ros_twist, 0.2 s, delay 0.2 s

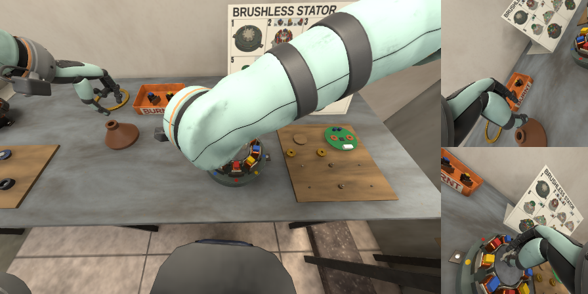R 424 11 936, 5 1 -100, 95 -31 5, 4, tips 12 31 104, 21 47 105, 5 49 105. L 465 273 1001, 0 0 -100, -96 26 0, 16, tips 13 -19 104, 13 -59 105, 6 -36 62. Base. Head 3 41. Camera 215 7 1230, 54 4 -84, 6 -100 -1

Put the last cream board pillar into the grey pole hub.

right_twist: {linear: {x: 0.000, y: 0.000, z: -0.020}, angular: {x: 0.00, y: 0.00, z: 0.00}}
right_gripper: {position: 0.000}
right_thumb: {thumb_x: 0.000, thumb_y: 0.000, thumb_z: 0.000}
right_index: {index_x: 0.000, index_y: 0.000, index_z: 0.000}
right_middle: {middle_x: 0.000, middle_y: 0.000, middle_z: 0.000}
left_twist: {linear: {x: 0.000, y: 0.000, z: 0.000}, angular: {x: 0.00, y: 0.00, z: 0.00}}
left_gripper: {position: 0.016}
left_thumb: {thumb_x: 0.000, thumb_y: 0.000, thumb_z: 0.000}
left_index: {index_x: 0.000, index_y: 0.000, index_z: 0.000}
left_middle: {middle_x: 0.000, middle_y: 0.000, middle_z: 0.000}
cmd_vel: {linear: {x: 0.000, y: 0.000}, angular: {z: 0.00}}
head: {pan: 0.00, tilt: 0.00}
